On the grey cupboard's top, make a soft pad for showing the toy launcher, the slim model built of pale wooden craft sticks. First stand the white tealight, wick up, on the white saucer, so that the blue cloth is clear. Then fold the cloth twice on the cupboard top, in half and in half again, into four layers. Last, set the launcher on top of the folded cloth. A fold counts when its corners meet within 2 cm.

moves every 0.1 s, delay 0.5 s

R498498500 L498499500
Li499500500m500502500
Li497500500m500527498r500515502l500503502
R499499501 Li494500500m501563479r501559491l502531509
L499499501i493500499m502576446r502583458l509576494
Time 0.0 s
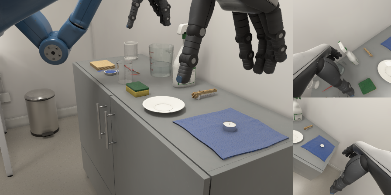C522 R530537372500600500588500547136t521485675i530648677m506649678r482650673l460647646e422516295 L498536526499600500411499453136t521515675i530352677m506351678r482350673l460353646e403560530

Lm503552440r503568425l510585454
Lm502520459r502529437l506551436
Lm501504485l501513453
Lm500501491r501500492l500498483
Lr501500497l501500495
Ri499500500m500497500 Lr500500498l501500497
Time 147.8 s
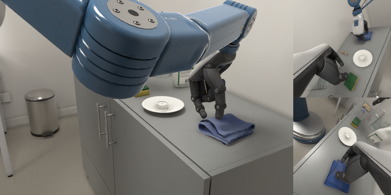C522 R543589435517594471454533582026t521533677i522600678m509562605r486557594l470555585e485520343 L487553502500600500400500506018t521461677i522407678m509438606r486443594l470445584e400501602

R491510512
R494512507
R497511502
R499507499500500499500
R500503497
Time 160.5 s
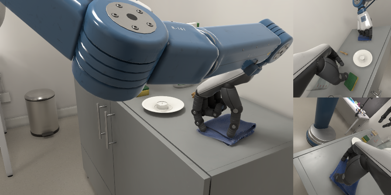C522 R545596424509599493419512558041t522524676i521609678m509562605r486557594l470555585e484522344 L487553502500600500400500506018t521461677i522407678m509438606r486443594l470445584e400501601

R499485500501501500500t501508499i501492499m500500495r500500496l501501496
R499475502501503501500t500503500i500498500m500500495r500500496l501501496
R500470504501506502500t499499501i499501501r500500496
R502469507502510503500t499490501i499509501m499501507r500501505l500499502
R502474509502512503500t499489501i499510501r500501506
R501484506501509502500t500491501m500500503l500499503
Rm500500502r500500502l500500503
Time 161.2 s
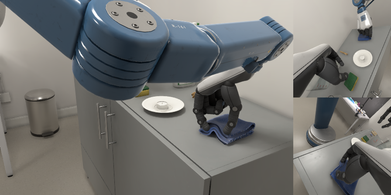C522 R545593424509599494420511559020t522537675i523597677m509561599r486557589l470556580e485520342 L487553502500600500400500506018t521461677i522407678m509438606r486443594l470445584e400501602

R499499500
R498498500l500500503
R499495502500502500500
R500491504501505501500
R500491504501505502500
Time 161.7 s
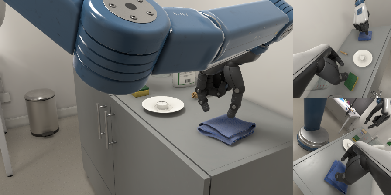C522 R546582427504600495429507570037t521526677i521607678m509561603r486558592l470555581e485518341 L487553502500600500400500506018t521461677i522407678m509438606r486443594l470445584e400501601

hold
hold
hold
R500498510500501500500t500504500i500498500
R500498522500503500500t500507500i500495500
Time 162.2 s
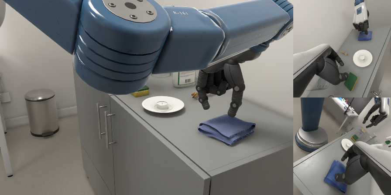C522 R546580428503600495432506573038t521525677i521608678m509561605r486557593l469555585e485518341 L487553502500600500400500506018t521461677i522407678m509438606r486443594l470445584e400501601

R501497538501504500500
R501496547501505500500t500504500i500495500
R503495554501506500500i500499500
R502496556501506500500t500505499i500495499m500501499r500500499l501500499
R502496557502506499500t500501500i500499500m500501500r500500501l501500500
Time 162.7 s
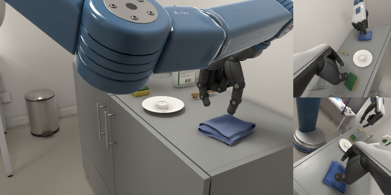C522 R547579432502600496434504575034t521529677i521606678m509561605r486557593l469555585e486519344 L487553502500600500400500506018t521461677i522407678m509438606r486443594l470445584e400501602

R502495557502506499500t500502500i500499500
R502495557502506499500t500506499i500495499m500500499r500500498l500500498
R502495558502506499500t500499500i500498500m500500501r499500500l500501500
R502497558502506499500l500500501
R503499557502506499500r500500501l500500501
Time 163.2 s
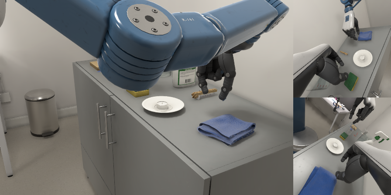C522 R549578458500600497442503581025t521535677i522601678m509562604r486557593l470555584e492524361 L487553502500600500400500506018t521461677i522407678m509438606r486443594l470445584e400501601

R504506553502504499500e507499546
R505512546501502499500
R504513534
R503510523
R501505511
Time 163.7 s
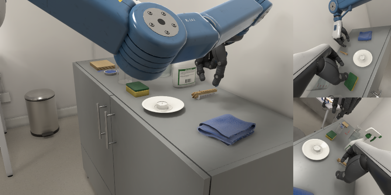C522 R551577489499600499451500587026t521534677i522600678m509562605r486557594l470555585e496526383 L487553502500600500400500506018t521461677i522407678m509438606r486443594l470445584e400501601

hold
hold
hold
hold
R497507500
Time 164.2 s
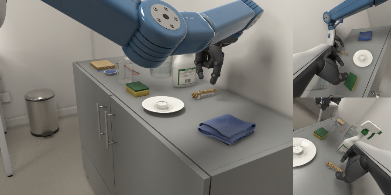C522 R553582503499600499452500588026t521534677i522600678m509562605r486557594l469556585e498525398 L487553502500600500400500506018t521461677i522407678m509438606r486443594l470445584e400501601

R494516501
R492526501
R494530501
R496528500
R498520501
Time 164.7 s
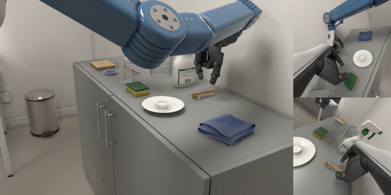C522 R553583502500600500452500588026t521534677i522600678m509562605r486557594l469556585e497526398 L487553502500600500400500506018t521461677i522407678m509438606r486443594l470445584e400501601

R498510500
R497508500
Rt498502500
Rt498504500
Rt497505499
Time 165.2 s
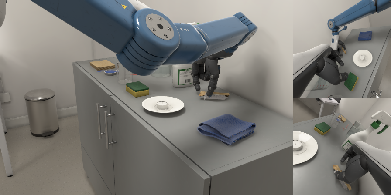C522 R552595503500600500452500588028t523532677i522600678m509562605r486557594l470556585e494530399 L487553502500600500400500506018t521461677i522407678m509438606r486443594l470445584e400501601

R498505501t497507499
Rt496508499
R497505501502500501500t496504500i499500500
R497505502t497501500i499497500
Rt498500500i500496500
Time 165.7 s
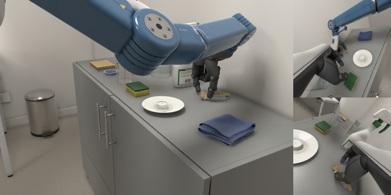C522 R551596502501600498453502588031t523529677i522600678m509562605r486557594l470556585e494530399 L487553502500600500400500506018t521461677i522407678m509438606r486443594l470445584e400501601

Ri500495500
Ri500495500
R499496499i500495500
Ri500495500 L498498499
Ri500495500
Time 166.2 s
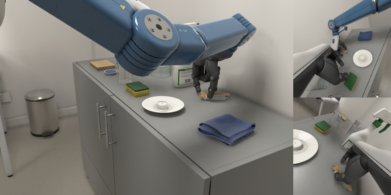C522 R551597503501600499453501588030t521529677i521598678m509562605r486557594l470556585e494531400 L487553502500600500400500506018t521461677i522407678m509438606r486443594l470445584e400501601

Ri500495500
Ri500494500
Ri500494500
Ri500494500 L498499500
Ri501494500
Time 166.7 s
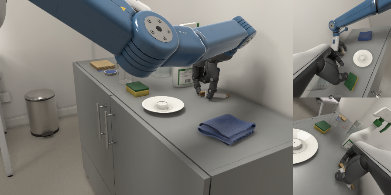C522 R551597503500600500453500588026t521529677i522591678m509562605r486557594l470556585e494531399 L487553502500600500400500506018t521461677i522407678m509438606r486443594l470445584e400501601

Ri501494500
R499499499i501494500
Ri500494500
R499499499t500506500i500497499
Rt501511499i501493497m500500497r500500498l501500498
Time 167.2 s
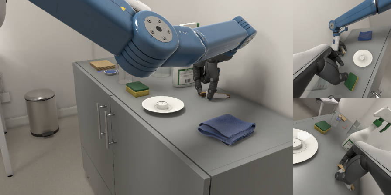C522 R551597503500600500452500588022t521529677i522582679m509562605r486557594l470556585e494531399 L487553502500600500400500506018t521461677i522407678m509438606r486443594l470445584e400501601

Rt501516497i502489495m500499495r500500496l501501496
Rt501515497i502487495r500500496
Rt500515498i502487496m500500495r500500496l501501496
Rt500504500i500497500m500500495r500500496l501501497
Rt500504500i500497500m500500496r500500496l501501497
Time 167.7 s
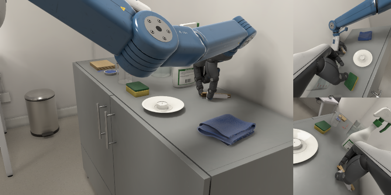C522 R551597503500600500453500588018t521531677i523578679m509562605r486557593l470556584e494531399 L487553502500600500400500506018t521461677i522407678m509438606r486443594l470445584e400501601

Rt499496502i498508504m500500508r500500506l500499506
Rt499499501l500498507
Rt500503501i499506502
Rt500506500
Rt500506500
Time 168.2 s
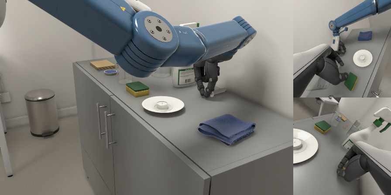C522 R551597503500600500453500588000t522546675i525565675m509561596r486557586l470557578e494531399 L487553502500600500400500506018t521461677i522407678m509438606r486443594l470445584e400501601

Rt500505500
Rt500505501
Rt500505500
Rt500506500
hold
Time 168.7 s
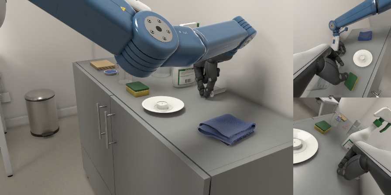C522 R551597503500600500452500588000t521549676i524571678m509562606r486557594l470555585e494531399 L487553502500600500400500506018t521461677i522407678m509438606r486443594l470445584e400501601

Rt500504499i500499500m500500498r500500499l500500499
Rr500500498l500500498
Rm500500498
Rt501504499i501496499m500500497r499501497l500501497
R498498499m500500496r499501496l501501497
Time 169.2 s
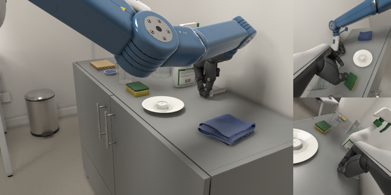C522 R551597503500600500452500588000t521554677i524572678m509562606r486557594l470555585e494531399 L487553502500600500400500506018t521461677i522407678m509438606r486443594l470445584e400501601

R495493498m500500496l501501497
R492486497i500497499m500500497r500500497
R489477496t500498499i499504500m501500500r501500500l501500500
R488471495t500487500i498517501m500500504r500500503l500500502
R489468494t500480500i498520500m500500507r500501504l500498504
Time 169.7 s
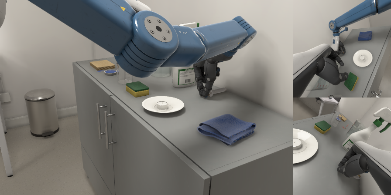C522 R551597503500600500452500588000t521555677i524573678m509562601r486558590l470556581e494531399 L487553502500600500400500506018t521461677i522407678m509438606r486443594l470445584e400501601

R490468495t500482500i498525500r499500503
R493473496i499515499r500500503l500500502
R495479497r500499502l500501502
R497489499
R498495499
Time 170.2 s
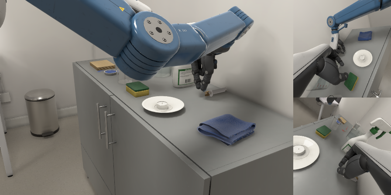C522 R547587501501600500453500588009t521543677i522585679m509562603r486558591l470556582e494531392 L487553502500600500400500506018t521461677i522407678m509438606r486443594l470445584e400501601

hold
hold
hold
R503501506500500497500t500505500i500497500
R508504511500500494500i500495500
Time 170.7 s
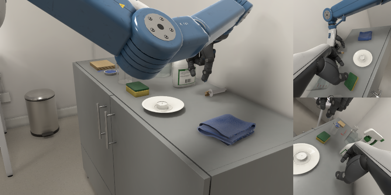C522 R544579499500600500453500588026t521533677i522600678m509562606r486557594l469556585e495529389 L487553502500600500400500506018t521461677i522407678m509438606r486443594l470445584e400501601

R512507517500499491500t500501500i500499500
R514509519500499489500t500504499i500496499m500500499r500500499l501500499
R513514519500500491500t500501500i500499500m499500500r500500501l501500500
R511517517500500493500t500502500i500498500r499500500l501500500
R508516514t500505499i500494499m500500497r500500497l500500497
R505512510t501511497i501488497m500500495r500500496l501500496
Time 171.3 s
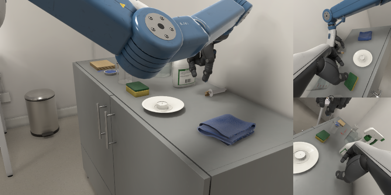C522 R547580502505600500453502588021t521537677i522597678m509562606r486557594l469556585e495528392 L487553502500600500400500506018t521461677i522407678m509438606r486443594l470445584e400501601

R501507505t500499500i499501500m500500501r500500501l500500501
Rl500500502
Rt499493502l500500502
R499498499
hold
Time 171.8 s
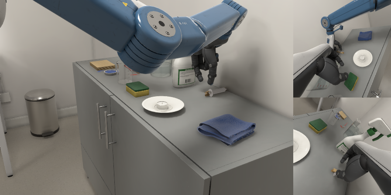C522 R554588510515599500452507588014t522542676i522592677m509562603r486557592l470556583e495529401 L487553502500600500400500506018t521461677i522407678m509438606r486443594l470445584e400501601

R500500500
R502503501
R503505501
R502505501m499500500
R500503501i500500501
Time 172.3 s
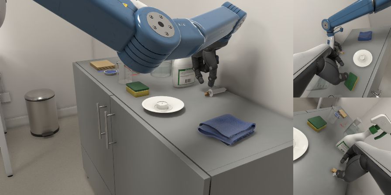C522 R555589511516599500452507588019t521538677i522595678m509561605r486557593l470556584e495529401 L487553502500600500400500506018t521461677i522407678m509438606r486443594l470445584e400501601

R499502500
hold
Ri500500499
Ri501500499
hold
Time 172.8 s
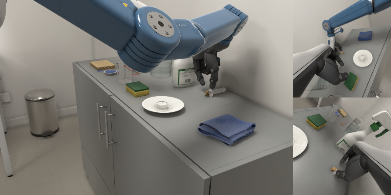C522 R556591512515599500452507588019t521538677i522595678m508561605r486557593l470556584e495529403 L487553502500600500400500506018t521461677i522407678m509438606r486443594l470445584e400501601

Rm499500500
R498499500
R498500500
R499500499m499500500
R500500498
R501499497i501500500m499500500
R501499495m499500500
R502498494
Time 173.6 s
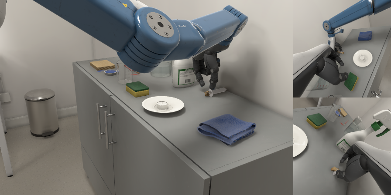C522 R556592512516599500452507588019t521538677i523595678m507562605r486557593l470556584e495529403 L487553502500600500400500506018t521461677i522407678m509438606r486443594l470445584e400501601

R502499494i501500500m499500500
R503499495
R502500495
R502500495m499500500
R501500496
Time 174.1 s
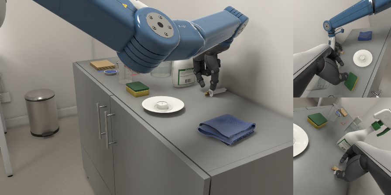C522 R557592510516599500452508588019t521538677i525595678m506562605r486557593l470556584e495529402 L487553502500600500400500506018t521461677i522407678m509438606r486443594l470445584e400501601

hold
hold
hold
R496495503i500501500m499500500
R494492506
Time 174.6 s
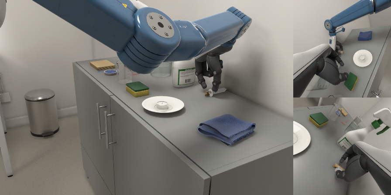C522 R558593508516599500452507588019t521538677i526595678m505562605r486557593l470556584e495529401 L487553502500600500400500506018t521461677i522407678m509438606r486443594l470445584e400501601

R492491510m499500500
R492495510i501500500m499500500
R493498509
R495501505m499500500
R497502502m499500500
R498503500
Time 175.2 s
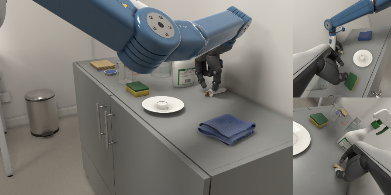C522 R557591509516599500452507588019t521538677i527595678m505562605r486557594l470556584e495529401 L487553502500600500400500506018t521461677i522407678m509438606r486443594l470445584e400501601

R498502500m499500500
R498501500
R499501500m499500500
Ri500500501
R499500500i501500500m499500500
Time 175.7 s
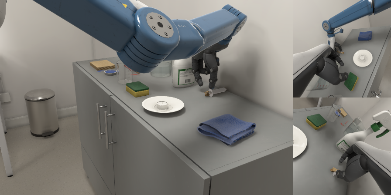C522 R555592512516599500452508588019t521538677i528595678m503562605r486557594l470556584e494530403 L487553502500600500400500506018t521461677i522407678m509438606r486443594l470445584e400501601

Rt501500500
Rm499500501
hold
Rm499500500
hold
Rt501501500m499501500
hold
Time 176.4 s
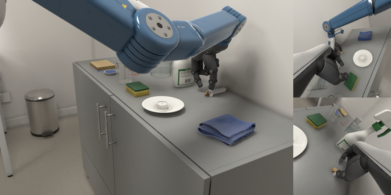C522 R555592512516599500452508588020t521538677i530596678m502562605r486557594l470556584e494530403 L487553502500600500400500506018t521461677i522407678m509438606r486443594l470445584e400501601

Ri500500501m499501500
Ri501500500m498500500
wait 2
R499500498i499500500
R500500497m500501500
R501499496
R502499496
R502499494
R502500494r499500500e503496500
R503500493e503496501
R503499494
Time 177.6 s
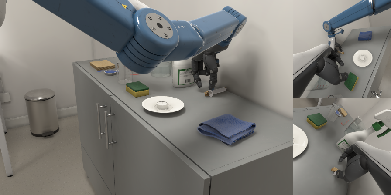C522 R556592512516599500452508588018t521539676i531596678m501561605r485557594l469556584e494530403 L487553502500600500400500506018t521461677i522407678m509438606r486443594l470445584e400501601

R503499494t499499500
R502500495
R501500496
hold
hold
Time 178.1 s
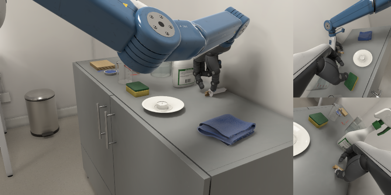C522 R557593509516599500452508588019t522539676i531596678m501562605r485557594l469556584e495529401 L487553502500600500400500506018t521461677i522407678m509438606r486443594l470445584e400501601

hold
hold
Rm499500501
hold
hold
Rr499500500
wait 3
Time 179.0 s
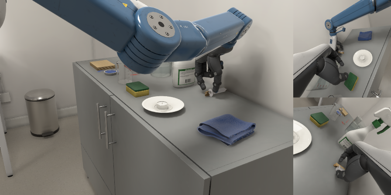C522 R558593507516599500452507588019t521538676i531596678m501561605r484557594l469556584e495529400 L487553502500600500400500506018t521461677i522407678m509438606r486443594l470445584e400501601

hold
hold
hold
hold
Ri499499500
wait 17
R499493499t500501500i498504500m500501500r501500500
R499487497t500504500i498501500
R500483495501500500500t500508500i498496500
R501484492503500501500t500510500i499493499
R504488489505500503500t500511500i499492499
R507492485506499504500t500505500i499492499m500501501r499500500
R507494485506499504500t500503500
R506494487506499503500t500488500i500499500
R503496492t500484500i499504500r499500500
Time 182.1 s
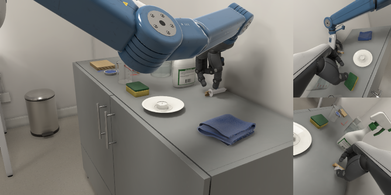C522 R559588505515599503452505588010t521547677i531596678m501561604r485557594l469556584e496528397 L487553502500600500400500506018t521461677i522407678m509438606r486443594l470445584e400501601

Rt500483500i499507500
Rt500487500i501509500m499501501
Rt500491500i501508500
Rt500495500
hold
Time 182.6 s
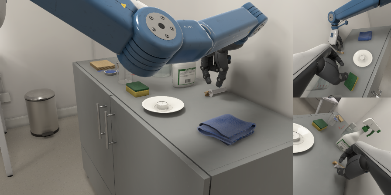C522 R562585500510599512451495587015t521542677i531595679m501561604r484557594l469556584e495529393 L487553502500600500400500506018t521461677i522407678m509438606r486443594l470445584e400501601

hold
Ri499500500
hold
hold
Rt500505500i496502500m500500501r501500500
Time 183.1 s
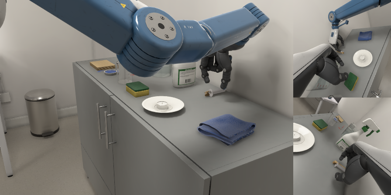C522 R562586500510599511451495587035t521528677i532606679m501562605r483557594l469556584e495529393 L487553502500600500400500506018t521461677i522407678m509438606r486443594l470445584e400501601

Rt500508500i496498500
Rt500511500i497494500
Rt500511500i498492499
Rt500510500i498491499
Rt500510500i499491499m500501501
Rt500510500i499492500
Rt500508500
Rt500503500i499492500r499500500
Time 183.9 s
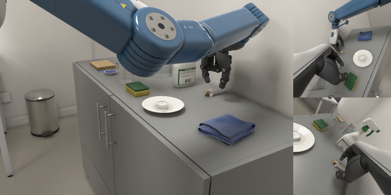C522 R562586500510599511451495587020t521541677i529604678m501561605r484557594l469556584e495529393 L487553502500600500400500506018t521461677i522407678m509438606r486443594l470445584e400501601

Rt500502500i499491499m501502502
Ri499490499
Ri499490499
Ri499491499
Ri499491499m500502502
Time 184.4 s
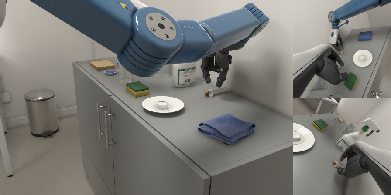C522 R562586500510599511451495587007t522552677i529601679m500560604r484557594l469556584e495529393 L487553502500600500400500506018t521461677i522407678m509438606r486443594l470445584e400501601

Ri499491500
hold
Ri499490499
Ri500488499
Ri500494498
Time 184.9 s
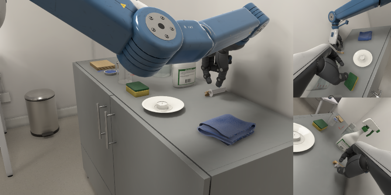C522 R562586500510599511451495587004t522553677i530596679m501560603r484557594l469556584e495529393 L487553502500600500400500506018t521461677i522407678m509438606r486443594l470445584e400501601

Rt500506499i500495498m500502500r500501499l501500499
Rt500501500i500499500m500501501r500501500l501500500
hold
Ri500499500
Ri500496500
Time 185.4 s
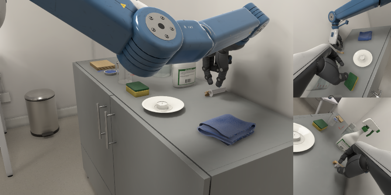C522 R562586500510599511451495587000t522553677i531585679m501561604r484557594l469556584e495529393 L487553502500600500400500506018t521461677i522407678m509438606r486443594l470445584e400501601

hold
hold
Rt500502499i500499499
Rt500507498i500494498m500500498r500500497l501500498
Rt500499500i500498500m499500501r500499500l501499500
Rt500501499i500499499m499500500r500500499
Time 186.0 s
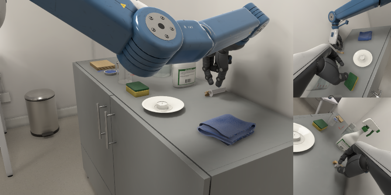C522 R562586500510599511451495587000t522554677i531582679m501562605r484557594l469556584e495529393 L487553502500600500400500506018t521461677i522407678m509438606r486443594l470445584e400501601

Rt501505498i501496498m500500497r500501497l501500497
Rt501510497i501492497m500499495r500500496l502501496
Rm500499495r500501496l502501496
Ri500495498m499499496r499500497l501501498
Rt500496500i499502500m499500499r499500499l501500500
